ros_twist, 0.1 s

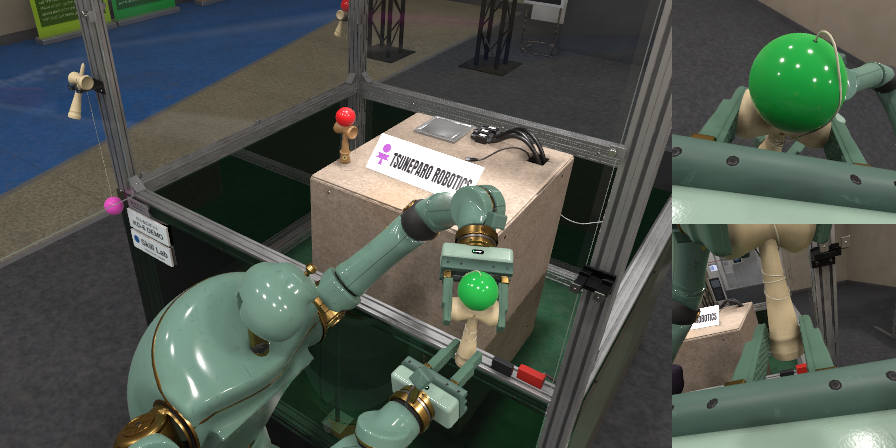R 619 104 1093, 12 99 12, 99 -12 5, 31. L 627 99 1174, 42 -80 -42, -88 -47 1, 70. Camera 881 -579 1798, -51 66 -54, 79 61 0

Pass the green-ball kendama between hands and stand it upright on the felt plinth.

right_twist: {linear: {x: 0.000, y: 0.000, z: 0.000}, angular: {x: 0.00, y: 0.00, z: 0.00}}
right_gripper: {position: 0.071}
left_twist: {linear: {x: 0.000, y: 0.000, z: 0.000}, angular: {x: 0.00, y: 0.00, z: 0.00}}
left_gripper: {position: 0.060}
